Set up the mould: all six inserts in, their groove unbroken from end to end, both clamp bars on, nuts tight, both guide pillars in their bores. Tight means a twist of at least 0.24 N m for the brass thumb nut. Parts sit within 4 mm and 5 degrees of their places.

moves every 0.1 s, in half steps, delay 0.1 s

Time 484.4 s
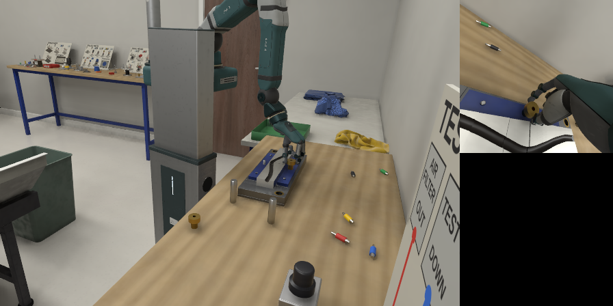C521 R558602505500600500568500427008t501531624i527563626m507545569e529461530

Rt514508497i493491496
Rt513510497i493490497
Rt512511497
hold
Rt504498500i498502500
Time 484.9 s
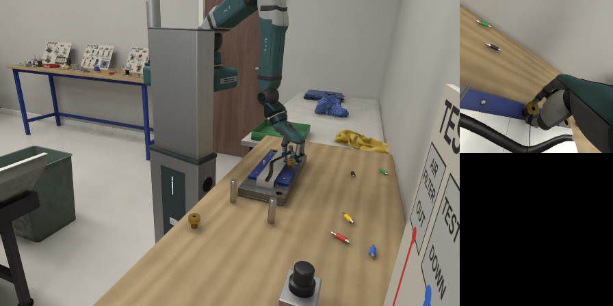C521 R557602505500600500568500427015t513526625i516567626m507545569e529461530

Rt503495500i499505500
Rt501496500
Rt493498500i506502500
Rt485503500i513498500
Rt482508500i517493500
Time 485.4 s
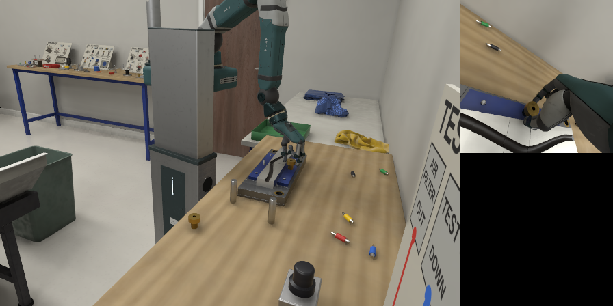C521 R558602505500600500568500427021t511522625i518571626m507545569e529461530

Rt487510499i512491499
Rt497510499i504490499
Rt505511500i496489498
Rt509512499i493488497
Rt510507500i494491497
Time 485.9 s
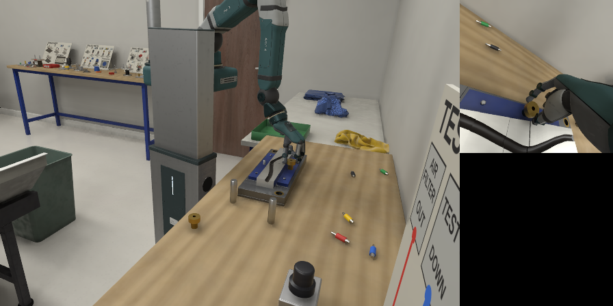C521 R558602505500600500568500427004t498533625i531560625m507545569e529461530

Rt510506500
Rt511506499i493492497
Rt512506499i492493497
Rt513507498i492493497
Rt513508498i492492497
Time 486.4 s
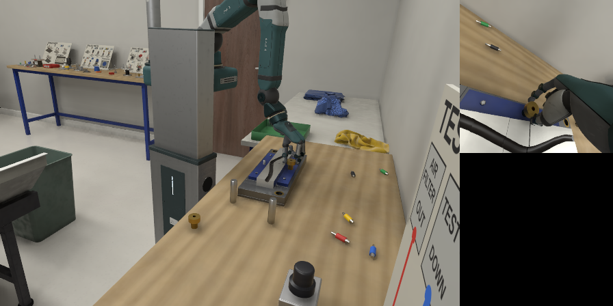C521 R558602505500600500568500427009t502530625i526564626m507545569e529461530

Rt513510497i492491496
Rt513511497i494490497
R500500500
Rt504499499i498501500
Rt503496500i499504500
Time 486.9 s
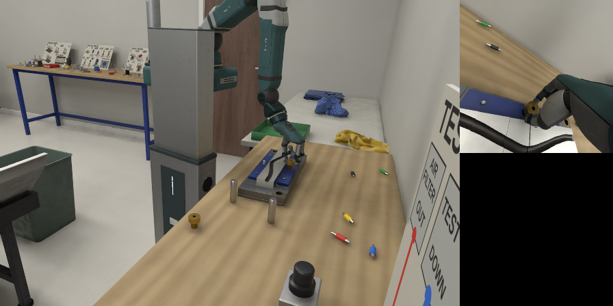C521 R557602505500600500568500427015t514526625i515567626m507545569e529461530

Rt502496500i499505500
R500500500t496497500i503503500
Rt488501500i511499500
Rt482506500i516494500
Rt484509499i515492499
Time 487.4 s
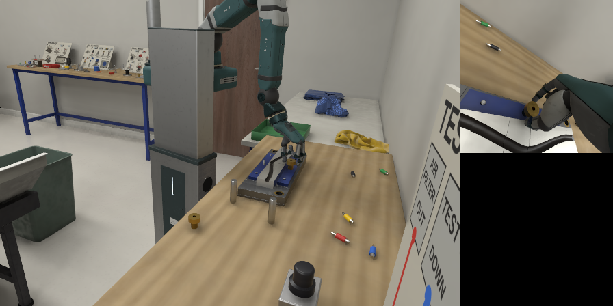C521 R558602505500600500568500427020t508522625i522571626m507545569e529461530

Rt492510499i507491499
Rt502511500i499490499
Rt509512500i494488498
Rt511508500i493491498
hold
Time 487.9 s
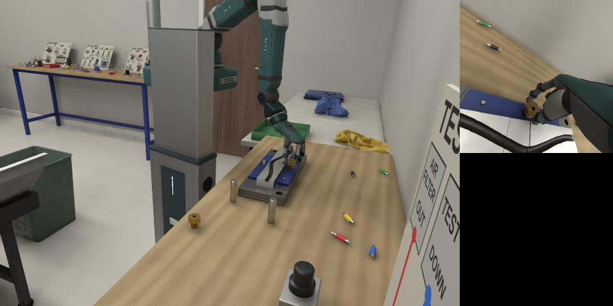C521 R558602505500600500568500427004t498534625i531560625m507545569e529461530

Rt511506499i494492497
Rt512506499i494492497
Rt513507498i493493496
Rt513508498i492492497
Rt513509497i492492496
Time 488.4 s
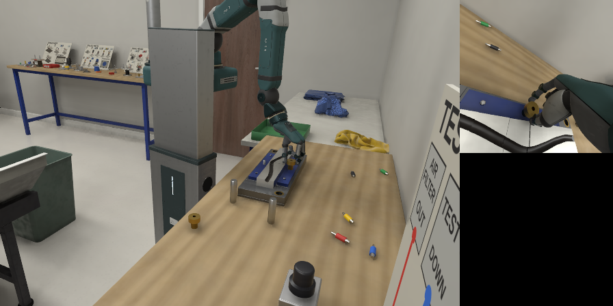C521 R558602505500600500568500427010t504529625i525564625m507545569e529461530

Rt513510497i493490497
Rt512512497
Rt507500500i497501500
Rt504498500i499503500
Rt502496500i499505500
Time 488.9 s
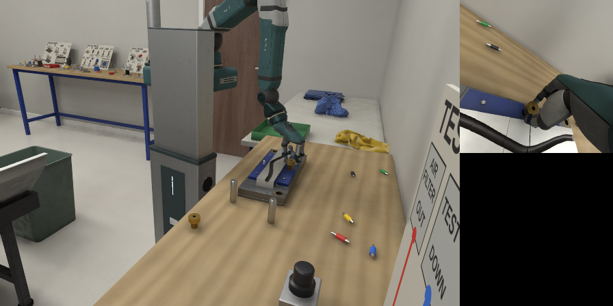C521 R557602505500600500568500427016t514525625i515568626m507545569e529462530

Rt499497500i501503500
Rt491499500i507501500
Rt484504500i514496500
Rt482508500i516492500
Rt488509499i511491499
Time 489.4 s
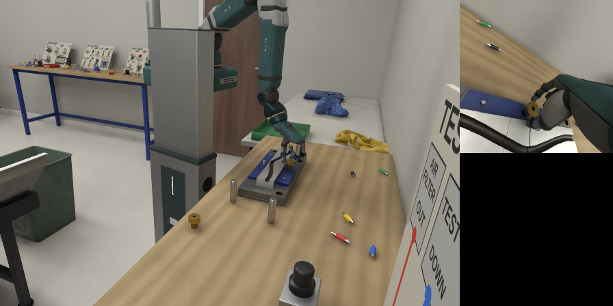C521 R558602505500600500568500427018t504524625i525569626m507545569e529461530

Rt499510500i503491499
Rt507512500i496489498
Rt510512499i493488497
Rt510507500i494491498
Rt510506499i494492497
